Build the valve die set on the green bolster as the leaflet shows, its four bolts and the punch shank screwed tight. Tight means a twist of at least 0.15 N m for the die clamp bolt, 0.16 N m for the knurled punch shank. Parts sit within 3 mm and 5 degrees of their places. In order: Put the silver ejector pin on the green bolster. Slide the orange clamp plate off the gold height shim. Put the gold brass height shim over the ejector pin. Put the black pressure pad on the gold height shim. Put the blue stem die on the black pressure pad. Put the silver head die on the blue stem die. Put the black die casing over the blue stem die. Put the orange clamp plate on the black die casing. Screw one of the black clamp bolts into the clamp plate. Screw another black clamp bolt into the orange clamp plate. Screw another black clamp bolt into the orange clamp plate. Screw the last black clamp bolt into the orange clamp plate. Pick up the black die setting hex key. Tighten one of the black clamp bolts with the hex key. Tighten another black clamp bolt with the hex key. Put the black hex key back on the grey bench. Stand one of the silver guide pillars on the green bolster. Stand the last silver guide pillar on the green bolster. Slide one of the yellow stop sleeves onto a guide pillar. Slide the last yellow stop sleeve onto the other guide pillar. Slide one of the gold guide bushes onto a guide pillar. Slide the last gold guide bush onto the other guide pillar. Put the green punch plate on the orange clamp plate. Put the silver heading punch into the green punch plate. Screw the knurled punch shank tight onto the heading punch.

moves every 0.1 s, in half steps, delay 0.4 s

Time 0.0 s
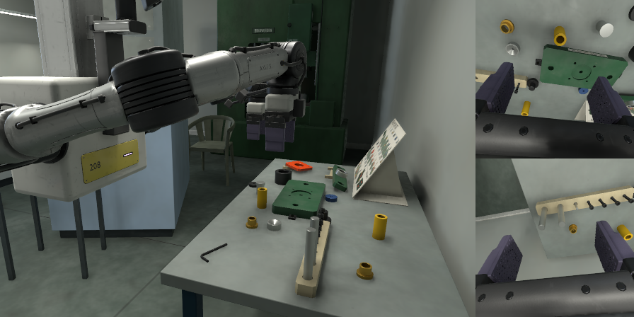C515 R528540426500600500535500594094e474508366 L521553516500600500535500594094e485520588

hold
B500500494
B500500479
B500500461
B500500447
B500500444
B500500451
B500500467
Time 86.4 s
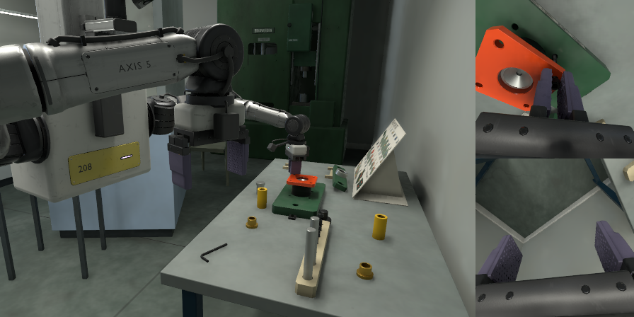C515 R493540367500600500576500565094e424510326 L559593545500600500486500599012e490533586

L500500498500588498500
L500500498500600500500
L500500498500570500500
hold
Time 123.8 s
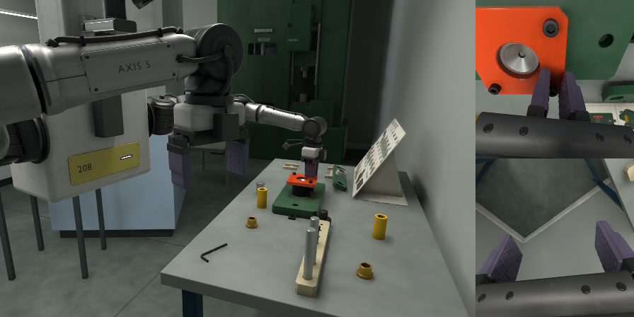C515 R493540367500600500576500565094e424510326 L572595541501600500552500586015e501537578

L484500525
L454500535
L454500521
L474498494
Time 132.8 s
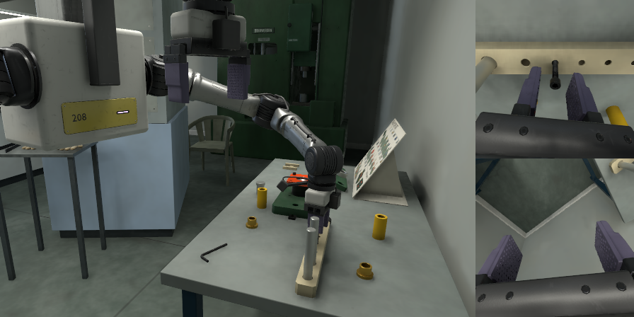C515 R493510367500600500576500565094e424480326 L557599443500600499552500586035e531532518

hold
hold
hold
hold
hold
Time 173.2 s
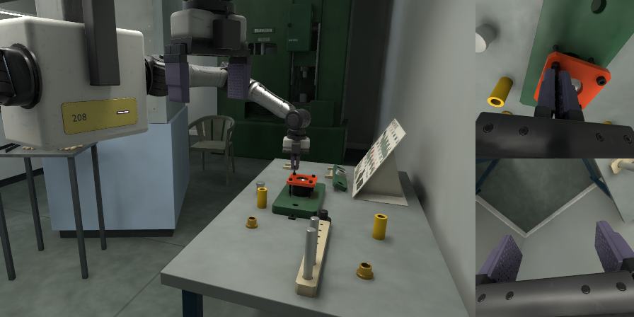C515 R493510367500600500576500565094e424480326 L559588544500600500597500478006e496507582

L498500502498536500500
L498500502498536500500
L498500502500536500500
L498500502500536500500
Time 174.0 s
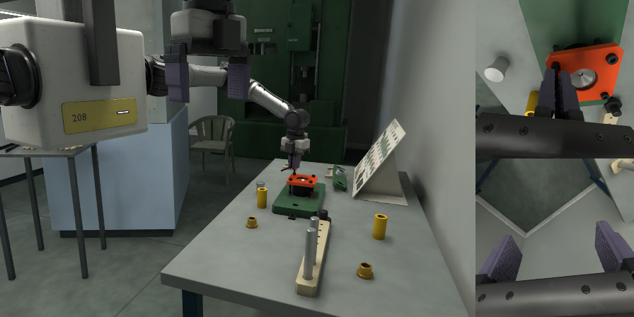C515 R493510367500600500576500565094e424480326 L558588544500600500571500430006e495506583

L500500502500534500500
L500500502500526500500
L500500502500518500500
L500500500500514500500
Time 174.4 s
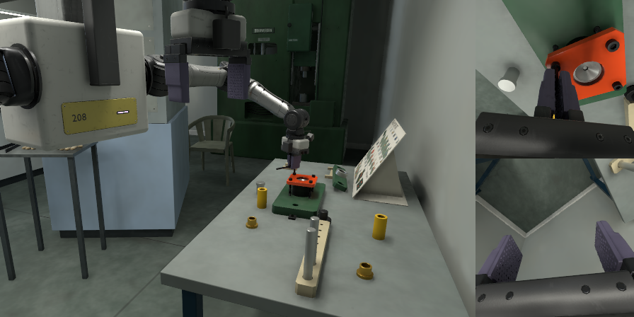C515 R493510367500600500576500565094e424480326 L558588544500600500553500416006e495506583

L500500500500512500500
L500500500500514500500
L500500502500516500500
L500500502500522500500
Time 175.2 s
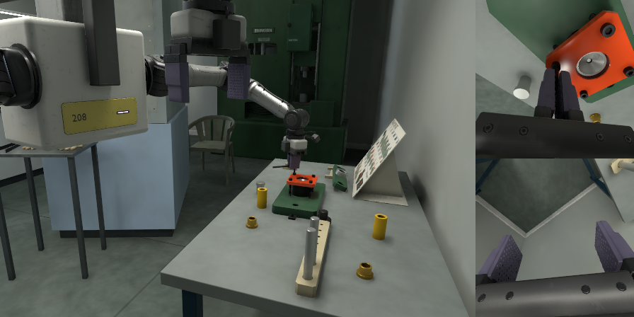C515 R493510367500600500576500565094e424480326 L558588545500600500527500404006e495506583

L500500502500514500500
L500500502500514500500
L500500502500516500500
L500500502500524500500
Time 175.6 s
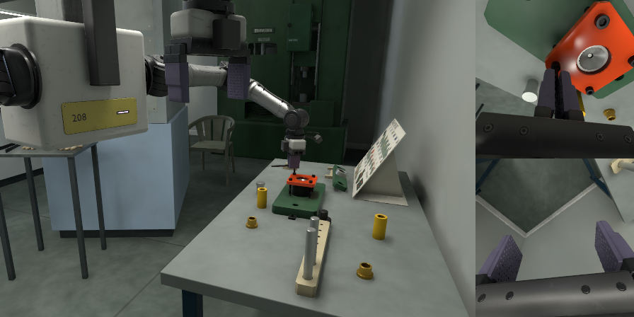C515 R493510367500600500576500565094e424480326 L558588545500600500514500401006e495506583

L500500502500530500500
L500500502500526500500
L500500502500520500500
L500500502500516500500
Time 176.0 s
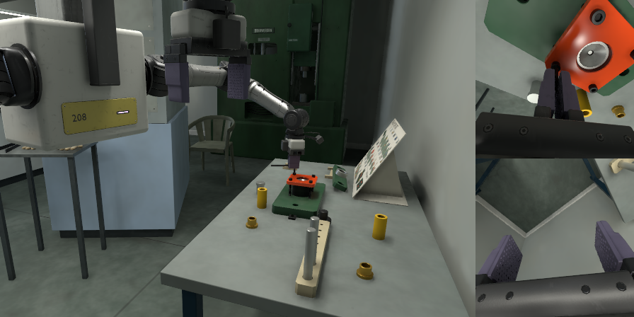C515 R493510367500600500576500565094e424480326 L558588545500600500501500400006e494506583

L500500500500502500500
hold
hold
hold
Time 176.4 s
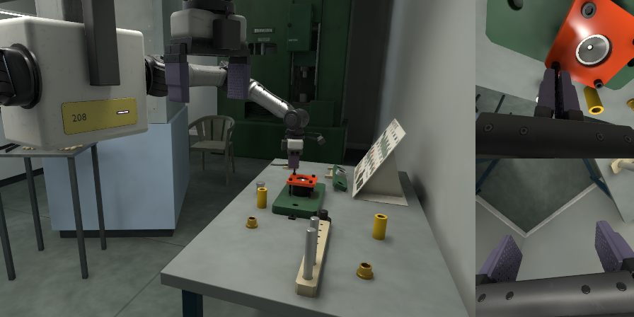C515 R493510367500600500576500565094e424480326 L558588545500600500488500401006e494506583

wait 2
L500500500500508500500
L500500502500518500500
L500500502500516500500
hold
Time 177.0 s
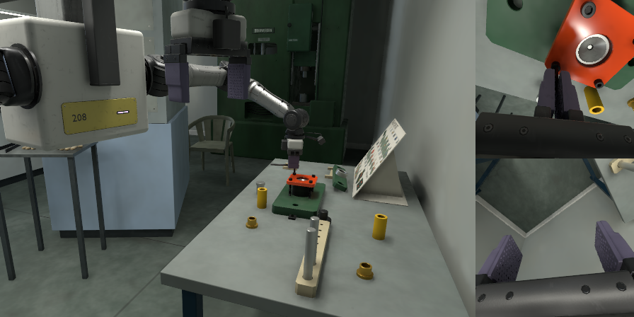C515 R493510367500600500576500565094e424480326 L558588545500600500489500401006e494506583

hold
L500500500500488500500
L498498500498474500500
L498498500498476500500
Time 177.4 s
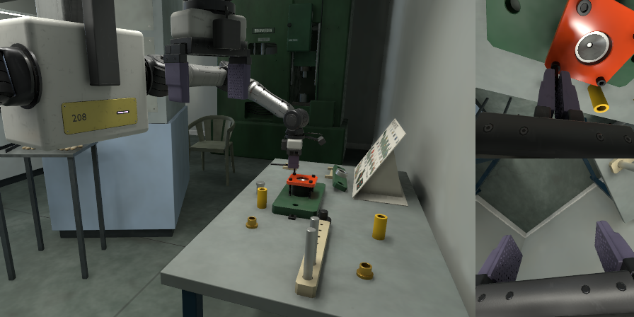C515 R493510367500600500576500565094e424480326 L558588545500600500482500402006e494506583

L500498500500486500500
L500494500
L500488500500496500500
L508484497500476500500
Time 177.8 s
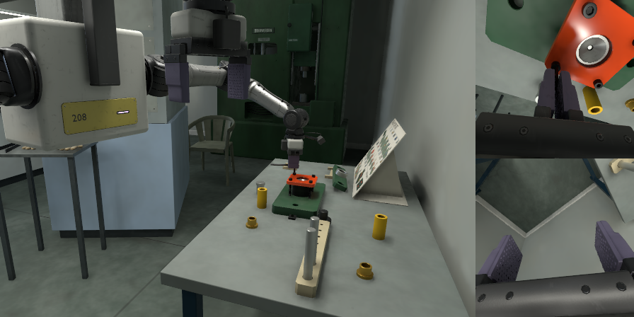C515 R493510367500600500576500565094e424480326 L558588545501600499495499400006e494506583

L518486493500452500500
L523490490500440500500
L521494491500438500500
L519498491500438500500
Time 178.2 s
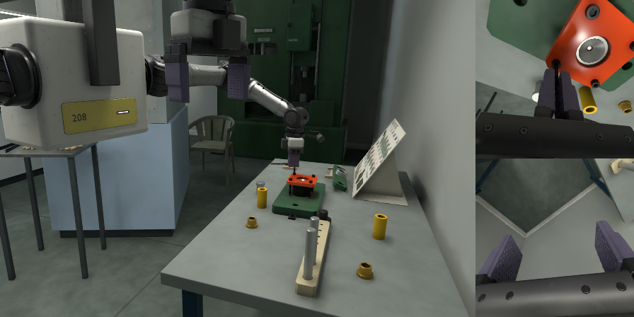C515 R493510367500600500576500565094e424480326 L558586545501600500504500400006e494505583

L517500493500440500500
L517498493500440500500
L517498493500438500500
L517500493502438500500
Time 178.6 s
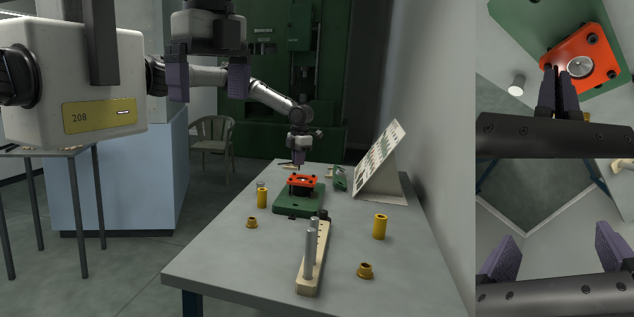C515 R493510367500600500576500565094e424480326 L562584544500600500542500409006e496506582

L516500495502438500500
L517500493500438500500
L517500493500438500500
L515500493500440500500
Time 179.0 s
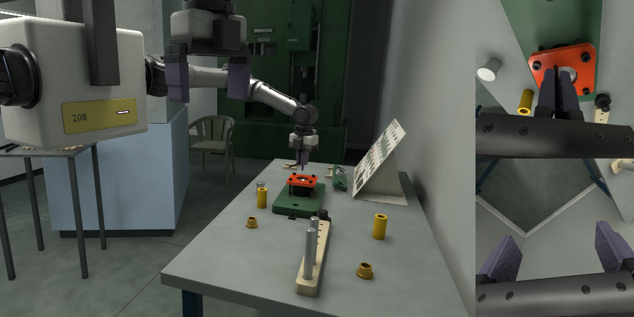C515 R493510367500600500576500565094e424480326 L566584542500600500581500441006e499508579

L516500495500440498500
L517500493500438498500
L518500493500438500500
L518502493500438500500
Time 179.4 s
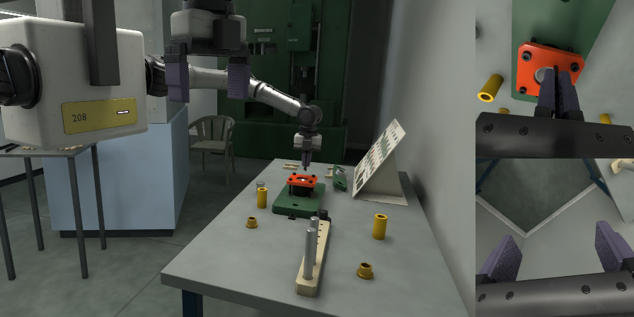C515 R493510367500600500576500565094e424480326 L569584541500600500599500483006e502510577

L519504491500440500500
L521508491500442500500e519504483
L521510491500446500500
L514504495500466500500
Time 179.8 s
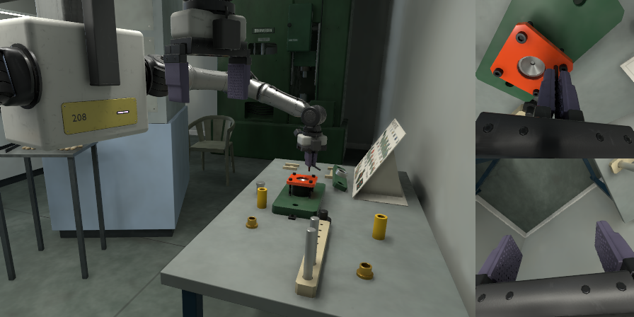C515 R493510367500600500576500565094e424480326 L573584539500600500597500523006e504511576

hold
hold
hold
hold
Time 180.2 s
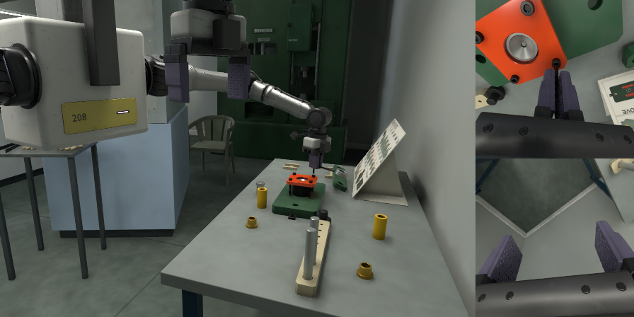C515 R493510367500600500576500565094e424480326 L577586537500600500580500561006e508513572

L500502500
hold
L498504500
L498504500
L500506500
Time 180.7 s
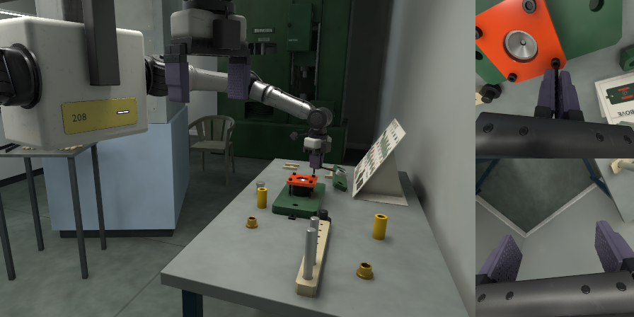C515 R493510367500600500576500565094e424480326 L577586538500600500579500561006e508513572

L500506500
L500506500
L500506500
L500506500
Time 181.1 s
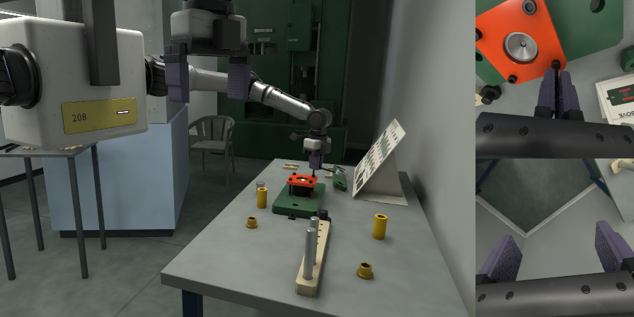C515 R493510367500600500576500565094e424480326 L577587538500600500579500561006e508513572

hold
hold
hold
L500500500500514500500
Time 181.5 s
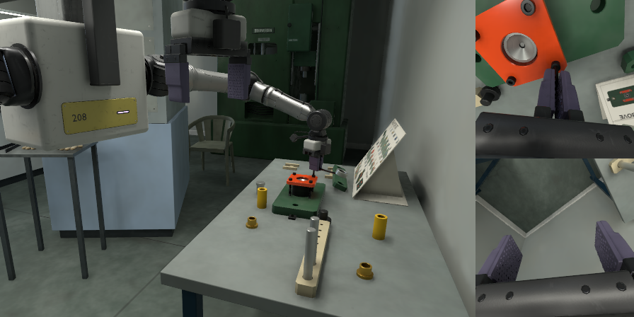C515 R493510367500600500576500565094e424480326 L577588538500600500580500561006e508514571

L498500500500528500500
L498500500500534500500
L498500500500534500500
L498500500500536500500
L498500500500536500500
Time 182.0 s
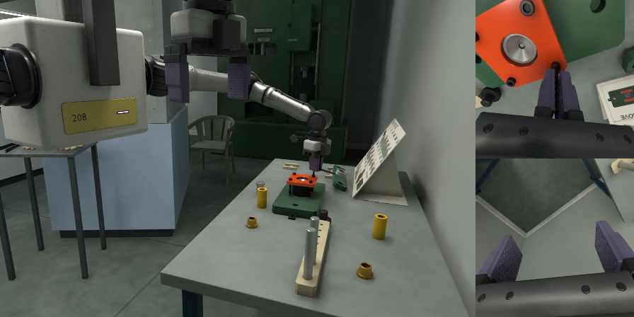C515 R493510367500600500576500565094e424480326 L577588538500600500582500558006e508514571

L498500500500536500500
L498500500500534500500
L498500500500534500500
L498500500500536500500
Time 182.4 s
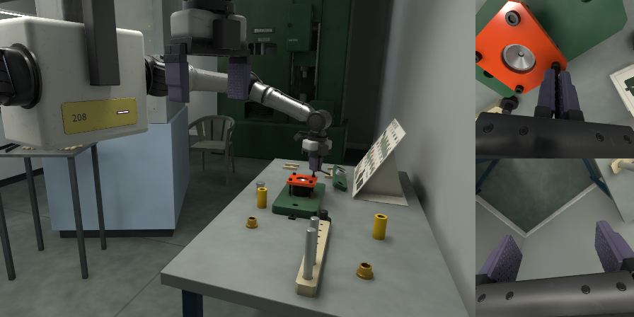C515 R493510367500600500576500565094e424480326 L576588537500600500595500532006e508514572

L498500500500536500500
L498500500500534500500
L498500500500534500500
L498500500500534500500
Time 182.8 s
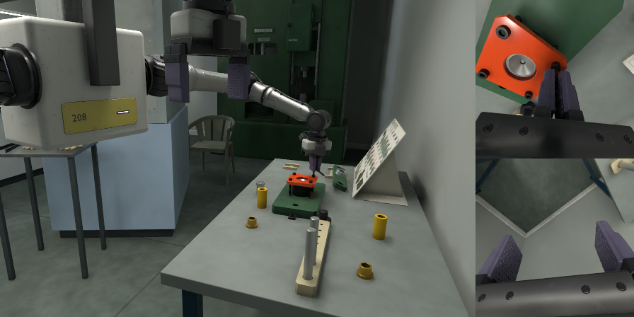C515 R493510367500600500576500565094e424480326 L576588537500600500600500506006e507514572

L498500500500534500500
L498500500500536500500
L498500500500536500500
L498500502500536500500
